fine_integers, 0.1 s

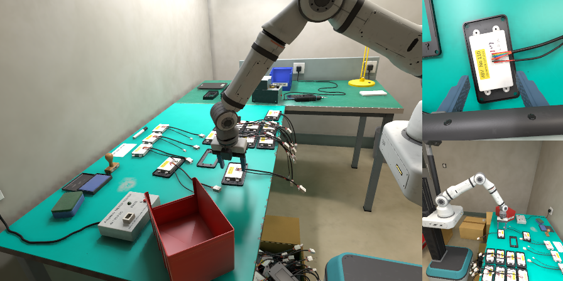R 633 29 54, -1 -30 -95, -100 5 -1, 66. Camera 430 800 541, 30 -85 -43, -95 -30 -8
63280,2896,5383,20049,-21063,3138,6610

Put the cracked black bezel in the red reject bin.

63744,1806,6930,18706,-22802,2405,6610
